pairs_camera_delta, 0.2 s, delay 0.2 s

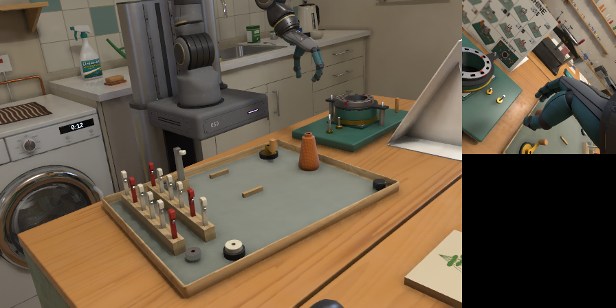R 193 -200 1057, 8 91 40, 65 26 -71, 43, tips 13 12 105, 18 67 105, 4 68 105. Base. Camera 1264, -9 -93 -36

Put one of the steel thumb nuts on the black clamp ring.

position x=-91 y=+41 z=-77 rotation rx=-1.4 ry=-8.5 rz=-3.4 grip=-5 thumb thumb_x=+0 thumb_y=+1 thumb_z=+0 index index_x=+0 index_y=-2 index_z=+0 middle middle_x=+0 middle_y=-2 middle_z=+0 | base forward=+0 left=+0 turn_left=+0.0
